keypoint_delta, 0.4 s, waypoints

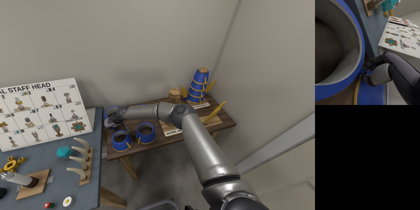R -265 599 396, -7 93 37, -98 0 -19, 6, tips 13 28 104, 20 47 105, 5 47 105, -8 35 47. Base. Head -15 46. Camera 627, 0 72 69, 100 0 0

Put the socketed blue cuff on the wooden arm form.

R509491503495501498507501500t506538476i496479489m498482489r500501499 B500500500
